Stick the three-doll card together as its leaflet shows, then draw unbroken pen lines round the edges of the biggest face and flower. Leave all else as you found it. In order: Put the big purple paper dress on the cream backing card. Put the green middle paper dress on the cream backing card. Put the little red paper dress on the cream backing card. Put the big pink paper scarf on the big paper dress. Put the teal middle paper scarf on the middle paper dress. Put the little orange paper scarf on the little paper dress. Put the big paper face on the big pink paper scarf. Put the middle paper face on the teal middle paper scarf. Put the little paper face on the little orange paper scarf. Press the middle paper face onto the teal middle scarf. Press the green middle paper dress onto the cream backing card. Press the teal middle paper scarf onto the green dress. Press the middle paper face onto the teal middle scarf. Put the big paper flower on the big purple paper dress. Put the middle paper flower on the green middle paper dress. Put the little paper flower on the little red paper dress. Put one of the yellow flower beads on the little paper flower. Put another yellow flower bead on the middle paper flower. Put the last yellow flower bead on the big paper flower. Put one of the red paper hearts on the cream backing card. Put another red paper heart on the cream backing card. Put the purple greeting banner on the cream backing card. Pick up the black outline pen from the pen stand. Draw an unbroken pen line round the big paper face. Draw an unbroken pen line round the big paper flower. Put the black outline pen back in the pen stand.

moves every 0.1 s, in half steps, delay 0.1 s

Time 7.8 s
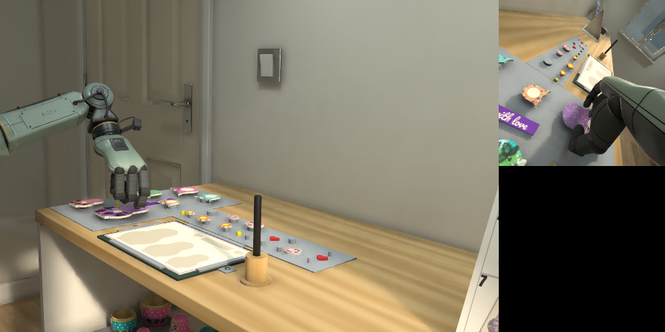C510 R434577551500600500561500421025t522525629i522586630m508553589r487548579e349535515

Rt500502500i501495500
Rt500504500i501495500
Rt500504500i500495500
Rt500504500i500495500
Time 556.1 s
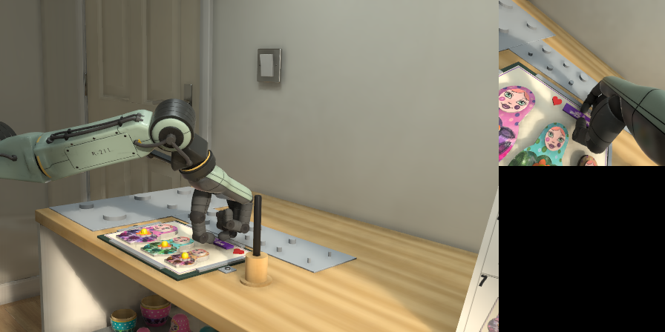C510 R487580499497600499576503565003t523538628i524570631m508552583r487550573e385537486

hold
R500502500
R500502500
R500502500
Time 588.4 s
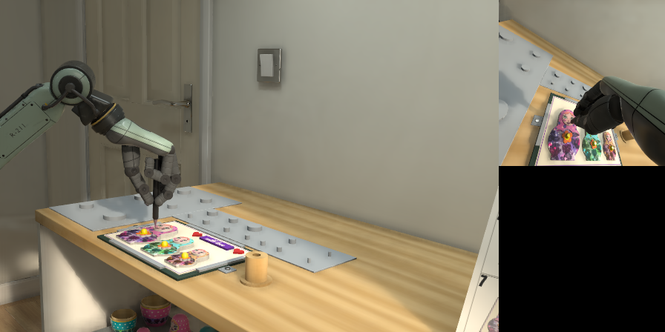C510 R453561512509600500593492536000t521550648i531565650m508566650r487552567e350554493

hold
R500500500
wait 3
R498500499
hold
hold
R500502500
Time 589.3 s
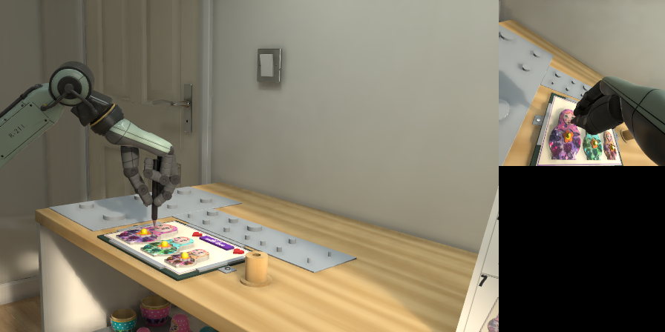C510 R453561512509600500593492536000t521550648i531565650m508566650r487552567e350554493

hold
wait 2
R502502501
hold
hold
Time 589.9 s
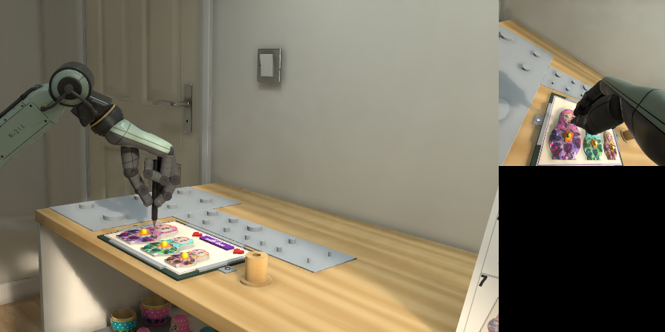C510 R453562512509600500593492536000t521550648i531565650m508566650r487552567e350554493

Rt500513495i498493497m500492497
Rt500515494i498492497m500492496
Rt500517493i498491496m500491495
hold
R500500500t500514495i498493498m499492497
R501500498t500511496i498495498m499494497
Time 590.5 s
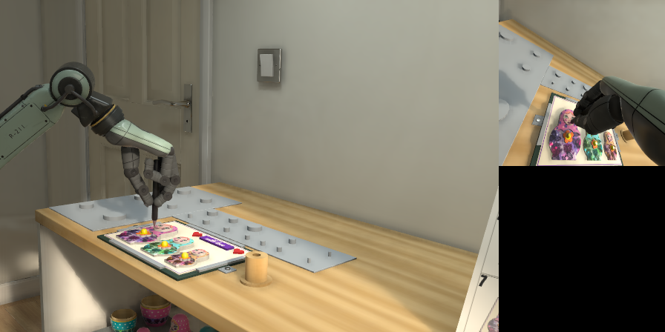C510 R453562512509600500593492536000t521550648i531565649m508566649r487552567e350554493

hold
R502502496
hold
R504500497t500512496i498494498m500493497
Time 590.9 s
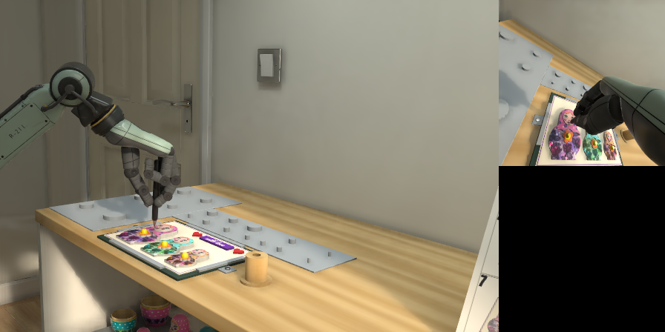C510 R453562511509600501593492536000t521550648i531565649m507566649r487552567e350554493

R504500497t500514495i498493498m500492497
R504500497t500512496m500493497
R504502497t500511496i498494498
hold
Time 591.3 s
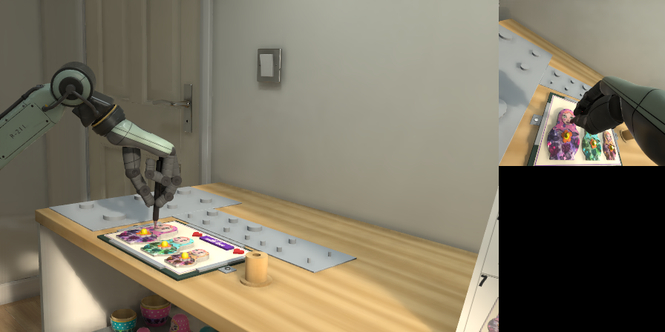C510 R454562511508600501593492536000t521550648i531565650m507566650r487552567e351554493

R503502499i498493497
R503502499t500514495i498492497m500492496
R504502497t500516494i498491497m500491496
Rt500517493i498491496
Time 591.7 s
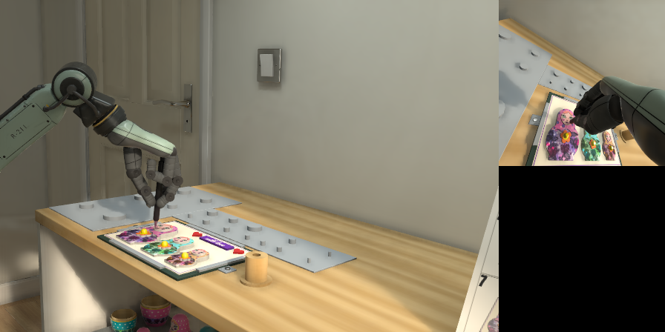C510 R455562511508600501593492536000t521550648i531565650m507566650r487552567e351554493

R503500499m500490495
R503500499
Rt500513495i498492497m500492496
Rt499510496i498494498m500493497
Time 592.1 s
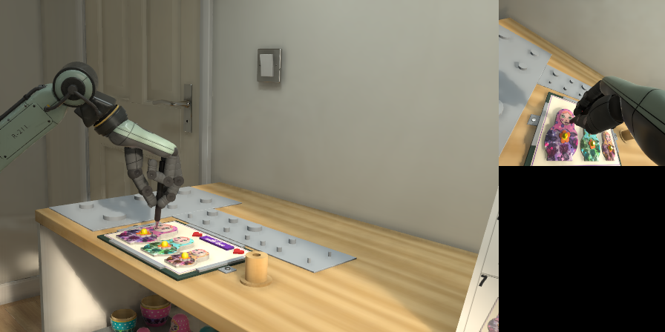C510 R455562510508600500593492536000t522551648i531565649m508566650r487552567e352554493

hold
hold
hold
R503502499
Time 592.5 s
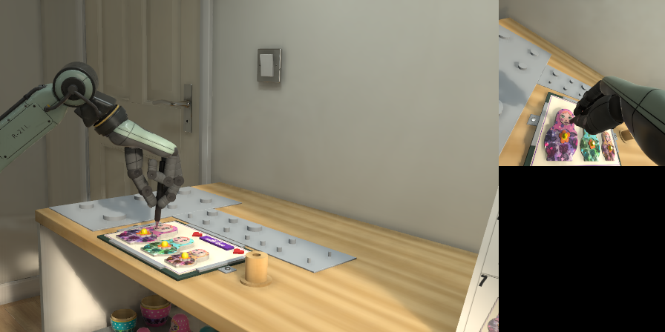C510 R455562510509600500593492536000t522550648i531566650m508566650r487552567e352554493

R504502500
R504500500
R504500500
R505500498
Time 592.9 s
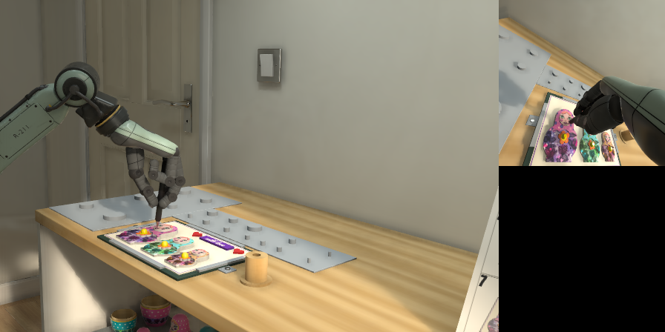C510 R456562510508600500593492536000t522550648i531566650m508567650r487552567e353553493

hold
R503500499
R504500502
R504500502
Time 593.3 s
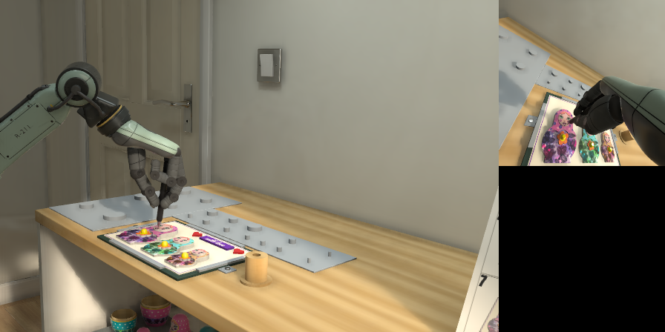C510 R457562510508600501593492536000t522550648i531566650m508567650r487552567e353553493

R504500500
hold
hold
hold
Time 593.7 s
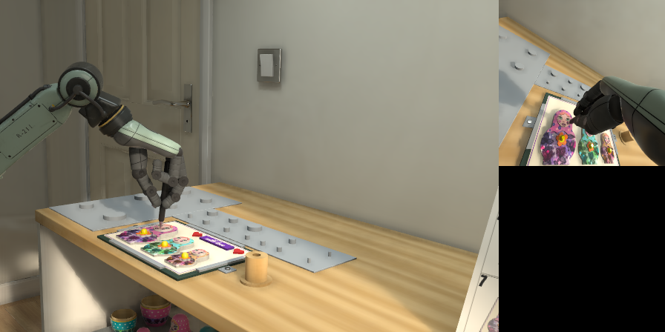C510 R457562510508600500593492536000t522550648i531566650m508566650r487552567e354553493

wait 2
R497500501
hold
R497498501
hold
R498496499
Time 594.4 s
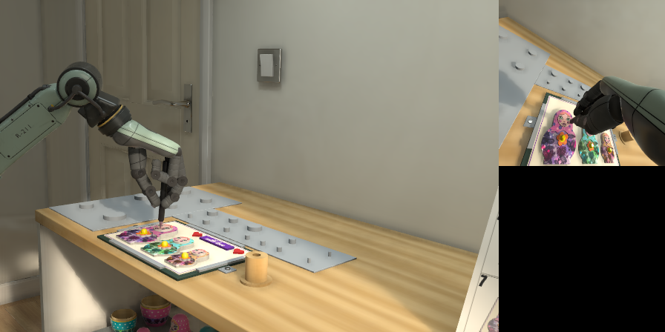C510 R457561510509600500593492536000t522550648i531566650m508566650r487552567e353553493

R498492499
R499490502
R501490503
R502490501
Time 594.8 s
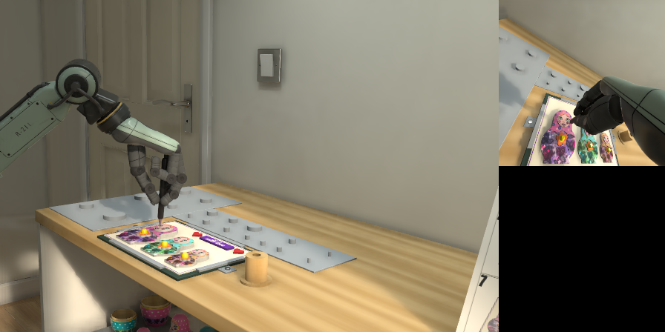C510 R457560510509600500593492536000t522550648i531566650m508566650r487552567e354553493

R503482499
R504474497
R508470493
R516470485
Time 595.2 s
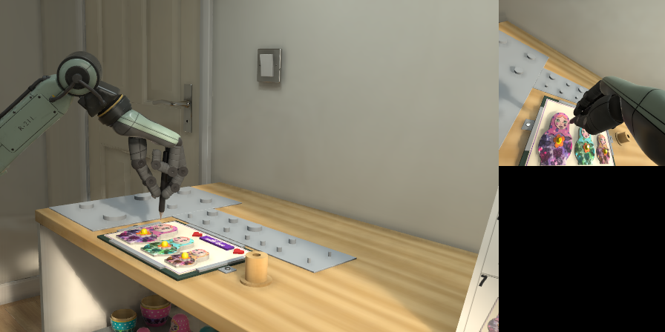C510 R457555510509600500593492536000t522550648i531566650m508566650r487552567e358552493

R530478470
R541488456501500498500
R546494447t500512495
R548496443501500498500t500514495i498492497m499492496
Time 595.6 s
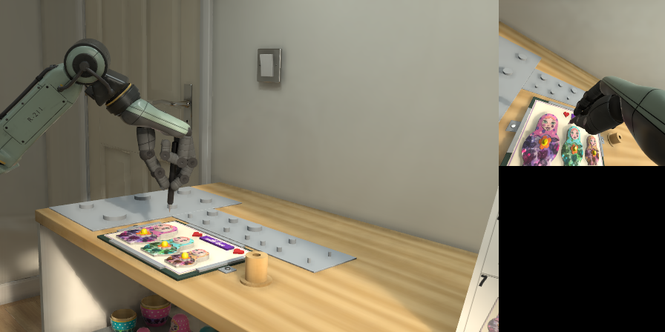C510 R465551502509600501593491536000t522550648i531566650m508566650r487552567e366548489

R549498444502500496500t500516494i498491497m499491495
R548500443
R548498443m500491495
R549498444499500497500t500516493i497491496
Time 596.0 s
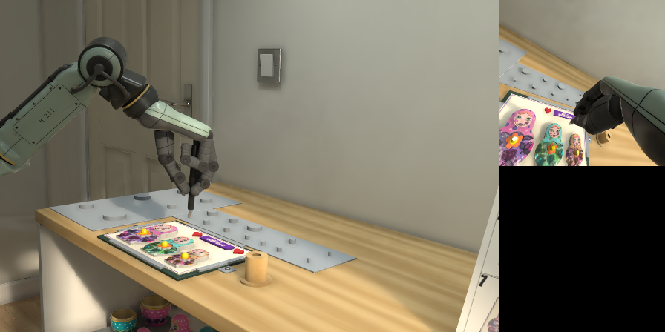C510 R475551490510599502593490536000t522551648i531565650m507566649r487552567e374544484

R549500444500502496500
R549500444
R549498444500500496500
R548498441
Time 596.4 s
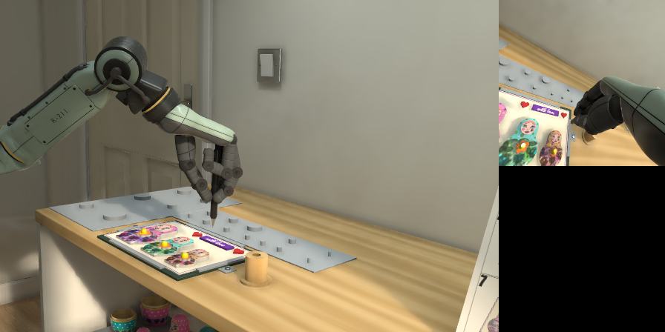C510 R487551477512599502593488536000t522551647i531566650m507566649r487552567e382538477

R547500445
R543500452
R535500459
R530500466500500496500
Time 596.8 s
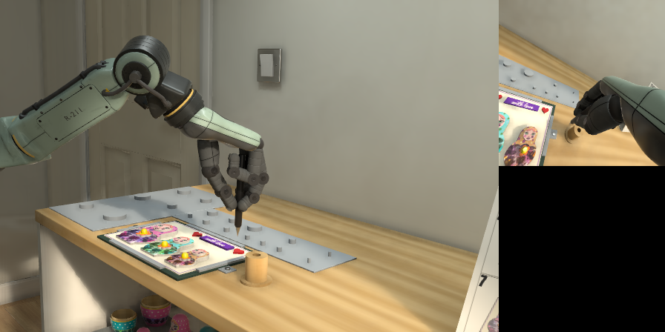C510 R497551465512599502592488536000t522551647i531566650m507566649r487552567e389531471

R525502472
R518502477
R511502486
R509500491t499510497i499493498m500494498
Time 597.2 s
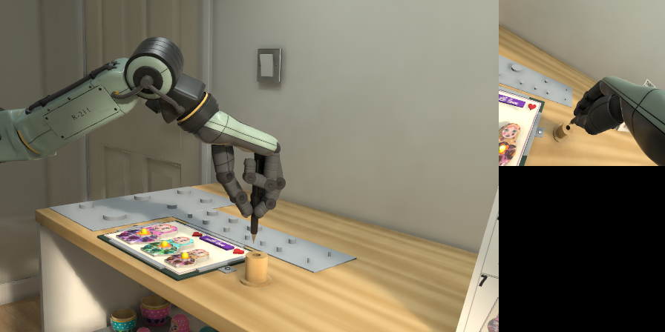C510 R502552459514599503592486536000t522551647i531566650m507566649r487552567e392528469

hold
hold
R500500500
hold
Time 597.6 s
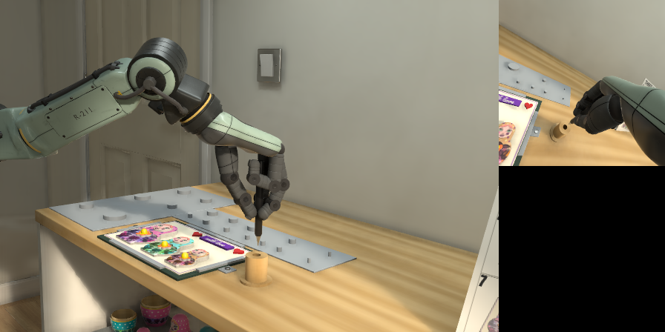C510 R503552459514599502592486536000t522550648i531565650m507566650r487552567e392527468

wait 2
R499502502
R499504502
R499508502
R497512501
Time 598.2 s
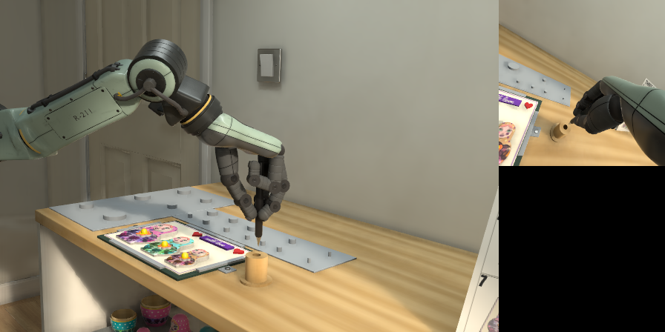C510 R503553459514599502592486536000t522550648i531565650m507566650r487552567e392528468

R497514501
R498514499
R498514499
R498514499
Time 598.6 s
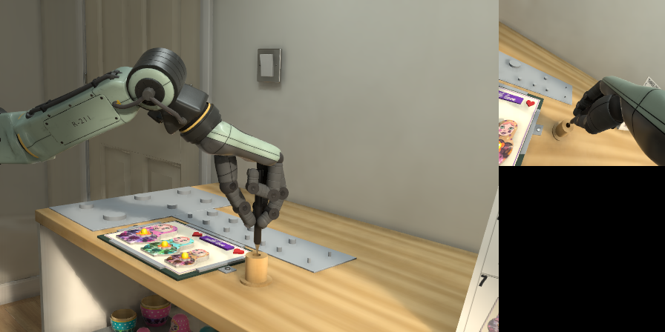C510 R502556459514599502592486536000t522550648i531565650m507566650r487552567e391529469

R500512500
R500512500
R500514500
R500514500
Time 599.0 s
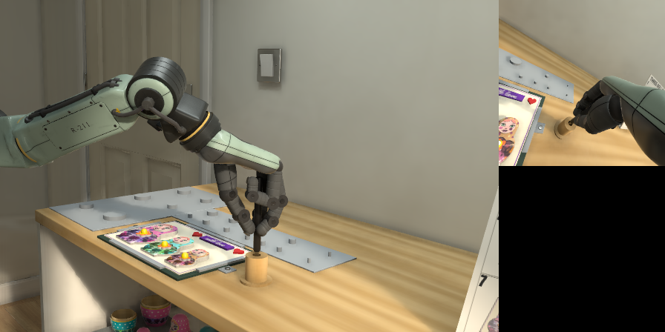C510 R502559459514599502592486536000t522550648i531565650m507566650r487552567e390529469

R500514500
R500514500
R498514499
R498512499
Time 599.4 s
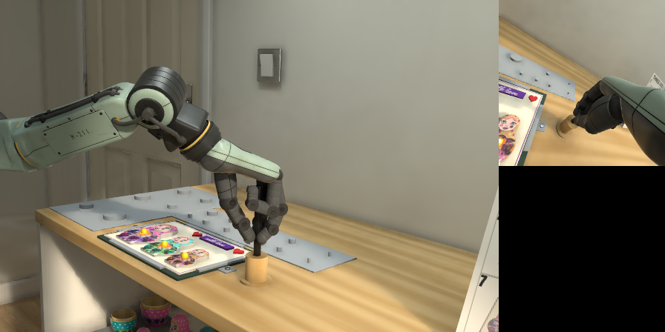C510 R502562459514599502592486536000t522550648i531565650m507566650r487552567e389530469

R500512500
R500510500
R499506502
R499504502
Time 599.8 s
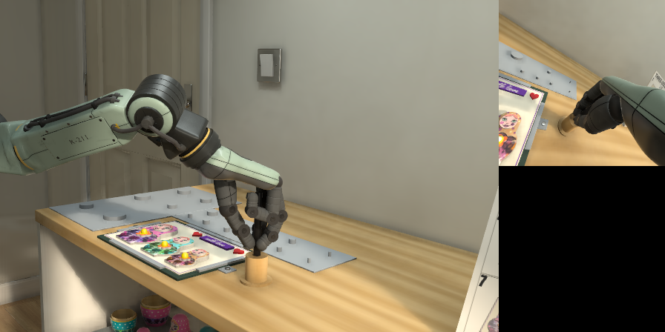C510 R502564459514599502592486536000t522550648i531565650m507566650r487552567e389530469

R500504500
hold
R500500500
hold
hold
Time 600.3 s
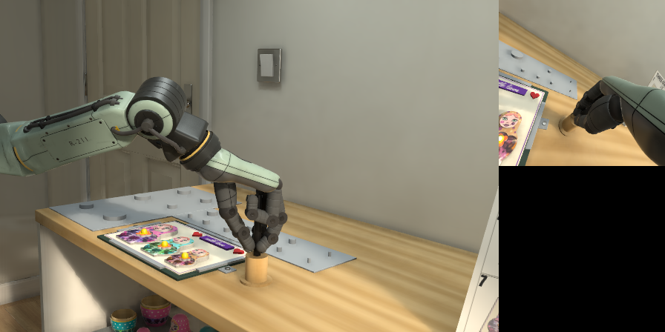C510 R502565459514599502592486536000t522550648i531565650m507566650r487552567e389530469

Rt499507496i498497498m500496497r500499501
Rt498493500i500507500m501507500r500498505
Rt498477501i502517500m501518500r500497508
Rt498472502i500517501m501516500r500499506
Rt499480501i499517500m501520500r500499507
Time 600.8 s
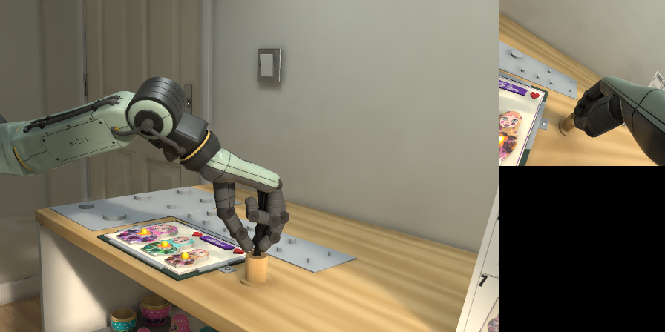C510 R502565459514599502592486536021t520537649i532577650m508577650r487549573e389531469

Rm500510500r500499506
Rr500499504
hold
Rm500499500
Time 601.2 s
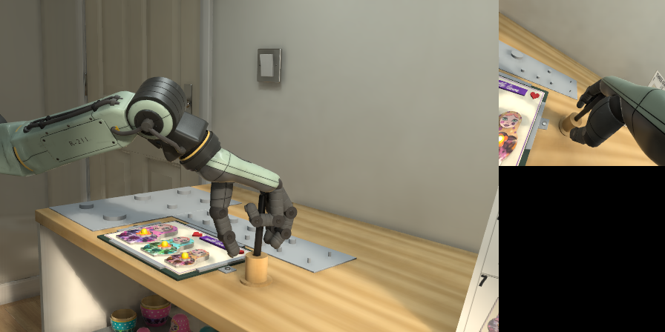C510 R502565459514599502592486536048t519522649i531590650m508590649r487548580e389531469

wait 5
R500496500t500497499i500503500m500504500
R500490500t500493499i500507500m500507500
R500480500t500490500i500509500m500510500
R500472500i500508500
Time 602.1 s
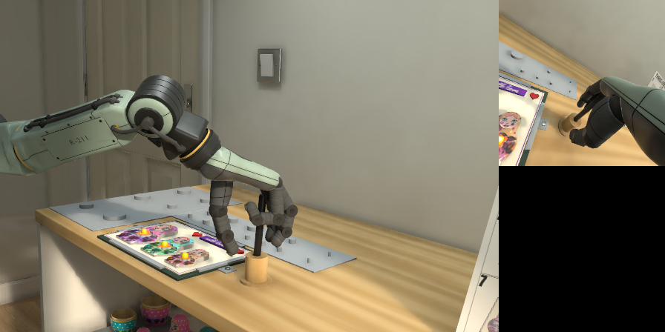C510 R502563459514599502592486536057t519518648i531595650m508595649r487548580e389530469

R500460500
R500450500
R502442501
R502436501
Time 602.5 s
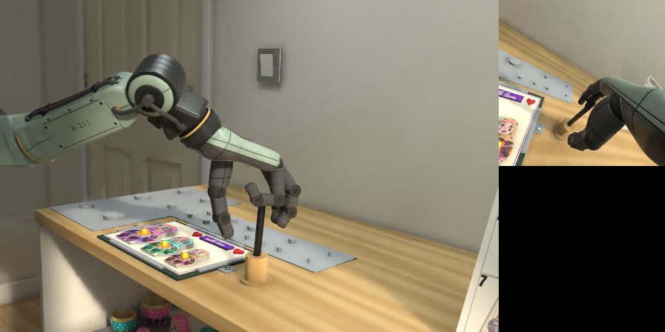C510 R502554459514599502592486536069t519512649i531601650m508600649r487548580e392528468

R501440503
R502448501
R500458500
R498468499
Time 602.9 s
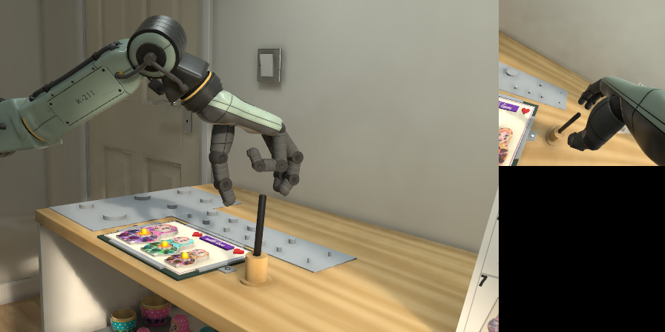C510 R503541459514599502592486536069t519512649i531601650m508600649r487548580e395524467

R498478499
R498484499
hold
hold
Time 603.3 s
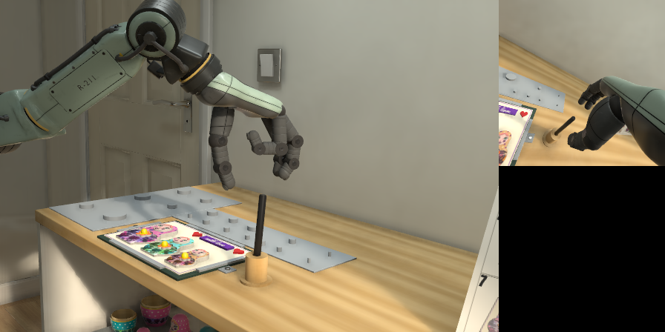C510 R503537459514599502592486536069t519512649i531601650m508600649r487548580e396523467

hold
Rt506502501i500504500m500501501
Rt537521499i501519498m500512501r500499508
Rt561550484i502548485m499541499r498510540
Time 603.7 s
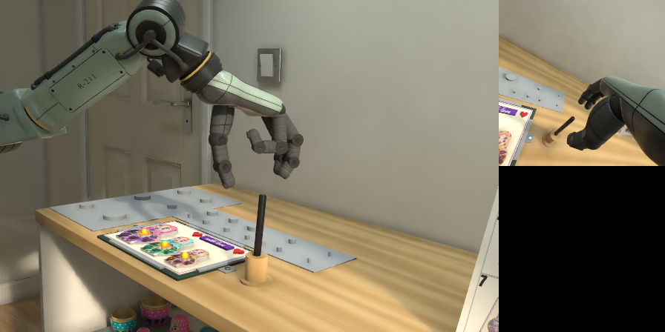C510 R502537459514599502592486536069t532517650i531608650m508604650r487548582e396523467

Rt558574462i502554477m498567484r494559563
Rt521583447i502543473m498560477r491612535
Rt486566454i501523481r493611492
Rt484533476i501512488m499512489
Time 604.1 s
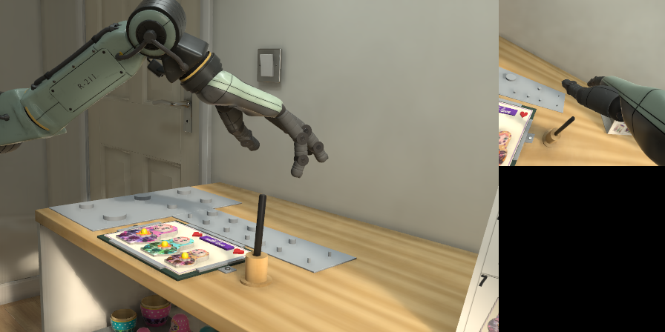C510 R503537459514599502592486536041t584611597i534666621m506675631r478652634e396523467

Rt492509493i500502498m499503496r500520484
Rt501498502i499480513m500490507r501500500
Rt503496503i497451518m500462517r502476515
Rt503495504i497441507m501440510r504446517
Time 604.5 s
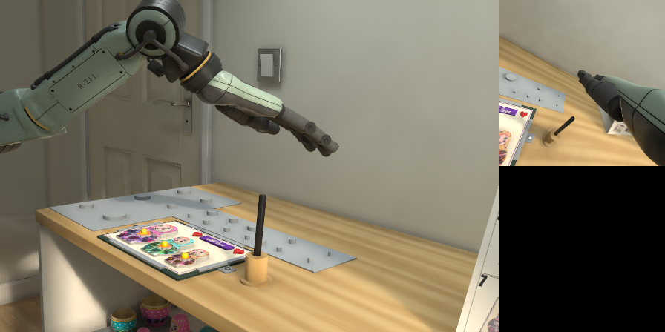C510 R502537459514599502592486536016t576619592i533645633m506662638r479664626e396523467

Rt503496503i497453494m500444498r504435504
Rt502498501i499478493m500467493r503452492
Ri500491496
Rt501499501i500497498m500493496r500493496
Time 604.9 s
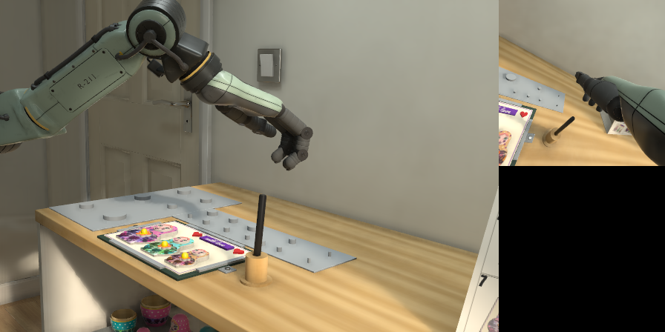C510 R502537459514599502592486536000t579615594i530599627m506605637r483596628e396523467

hold
Ri499488494m500485492r500488494
Ri499484491m500482490r501484491
Ri499485491m500484490r501484490
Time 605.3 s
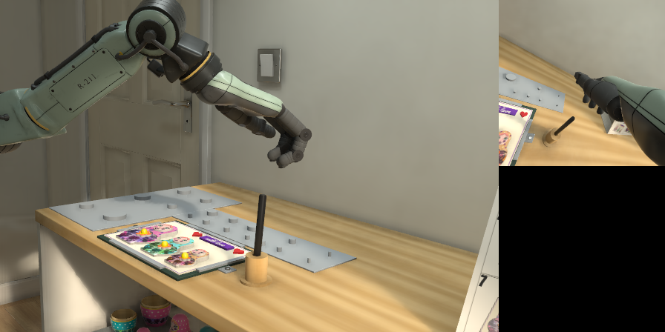C510 R502537459514599502592486536000t580614596i530587620m506590628r483584621e396523467

Ri500487490m500486489r501486489
Ri500489489m500488488r500488488
Ri500490488m500489487r500490488
Ri500492488m500491487r500492487
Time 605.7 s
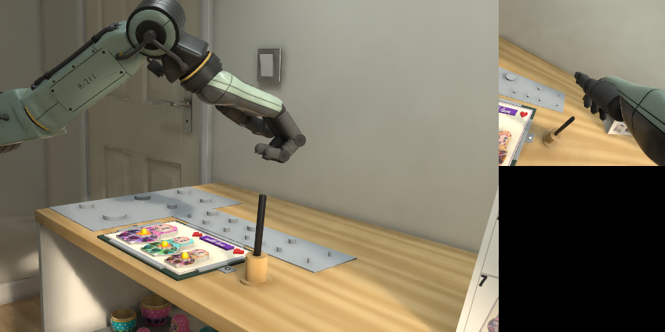C510 R502537459514599502592486536000t580614596i529571606m506573612r484567606e396523467

Ri500493488m501492486r501493487
Ri500493487m500492486r500493486
Ri500493487m500492486r500493486
Ri500495489m500494488r500495489
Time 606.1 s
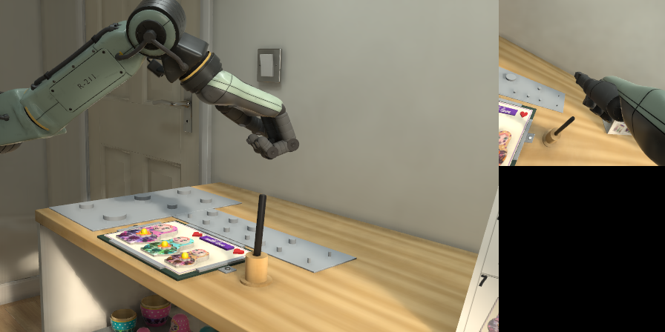C510 R502537459514599502592486536000t580614596i529562589m506562593r484558588e396523467

Rt499500500i500500501m500500501r500500501
Rt497501499i500501500m500501500r500501500
Rt496502499i500500499m500500499r500500499
Rt495503499i500500498m500500498r500500499
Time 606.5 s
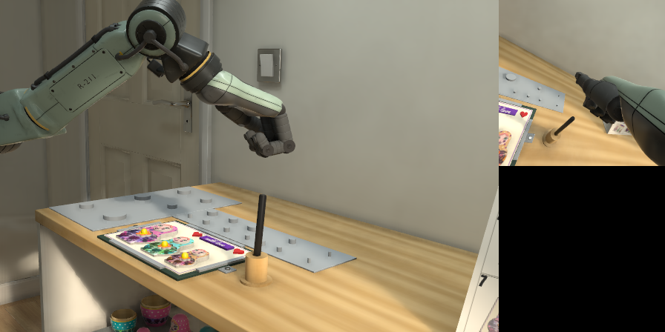C510 R502537459514599502592486536000t577615595i529561586m507561590r484557584e396523467

Rt494503499i500500498m500500497r500500498
Rt494502499i500500498m500500497r500500498
Rt496502499i500500497m500500496r500500497
Rt497501499i500500497m500500496r500500497
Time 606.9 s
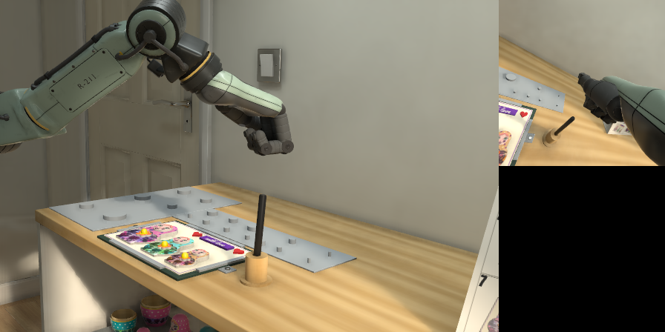C510 R502537459514599502592486536000t570618594i529560583m507561586r484557582e396523467

Ri498494499m500493499r502494498
Ri498494499m500493499
Ri499494498m500493498r502494498
Ri500496496m500495496r501496496
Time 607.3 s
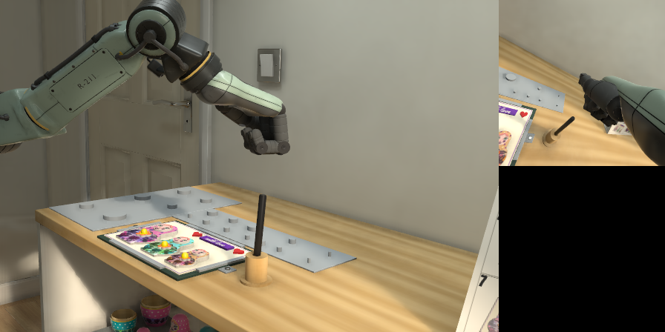C510 R502537459514599502592486536000t568619593i528554581m507553583r486551579e396523467

Ri500496496m500496495r500497495
Rm500497495r500497495
Rr500497495
hold
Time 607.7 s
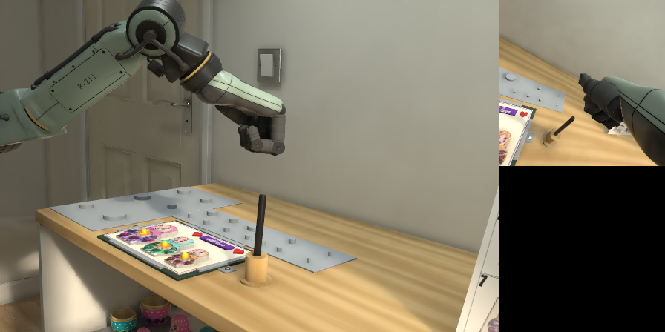C510 R502537459514599502592486536000t568619593i528550577m507549578r486546573e396523467

hold
hold
Rt501491503i500498504m501500509r500500508
Ri501499505
Rt501491501i502501508m501501509r499500508
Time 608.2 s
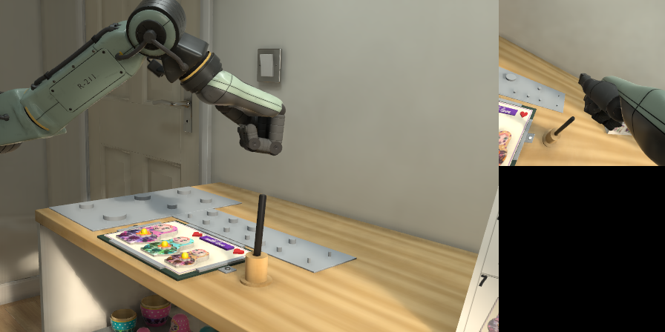C510 R502537459514599502592486536000t568615595i528549579m507548582r486545576e396523467

Rt502491499i502501508m500502509r498501509
Rt502492498i501502508m499502509r498501509
Rt498495497i500503508m499503509r499502509
Rt495498497i499503508m499504509r500503509
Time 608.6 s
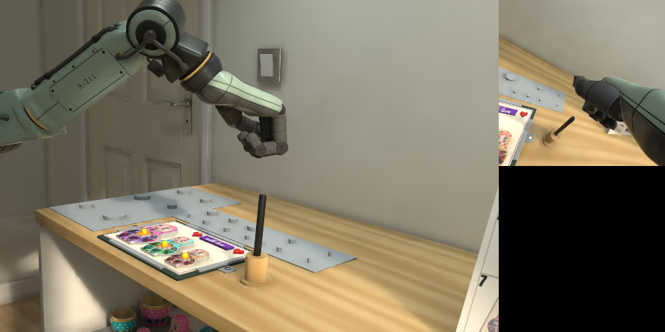C510 R502537459514599502592486536000t569604594i530551589m507550594r484546587e396523467

Ri499504508m500504509r500504509
Ri500504508m500505509r500504509
Rt499500500i500505508m500506509r500505509
Ri500505508m500506509r500506509
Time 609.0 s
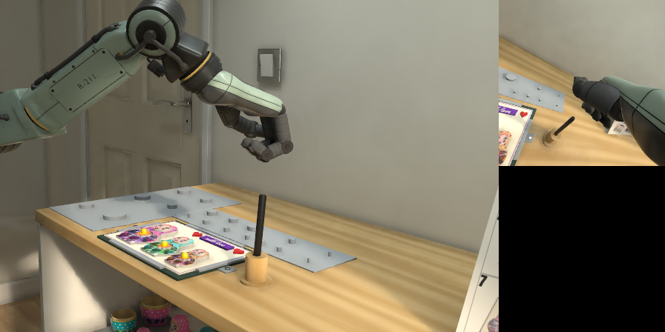C510 R502537459514599502592486536000t564603591i529556600m507556606r484550599e396523467

Rt500500501i499506508m500507509r500506509
Ri499507508m500508509r500507508
Ri499505507m500508508r501508508
Ri500504506m500509508r500508508
